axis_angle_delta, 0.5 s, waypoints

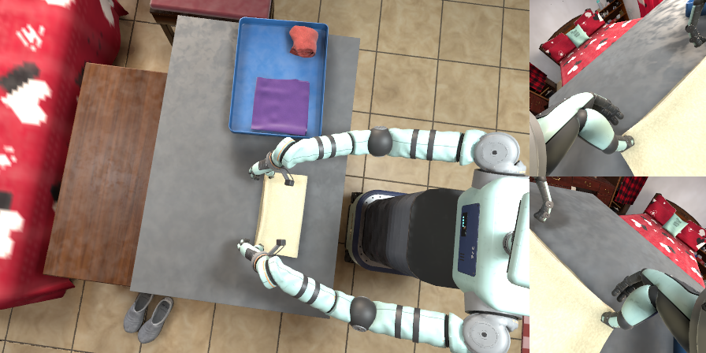R 699 -120 830, -15 19 -97, 98 13 -13, 30, tips 13 18 105, 18 61 105, 3 60 105. L 702 109 831, -15 -19 -97, -98 12 13, 31, tips 13 -18 104, 18 -61 105, 3 -61 105. Base. Camera 674 21 2034, 2 -12 -99, -99 -13 0

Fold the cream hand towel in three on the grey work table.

right position: -1.0 -0.4 -0.3; rotation: -0.44 0.90 -0.01 15.2; gripper: 3.0; thumb: 0.0 -0.1 0.0; index: 0.0 0.1 0.0; middle: 0.0 0.0 0.1
left position: -1.1 0.3 -0.4; rotation: 0.39 0.92 0.01 15.2; gripper: 3.0; thumb: 0.0 0.0 0.0; index: 0.0 0.1 0.0; middle: 0.0 -0.1 0.0
base: 0.0 0.0 0.0
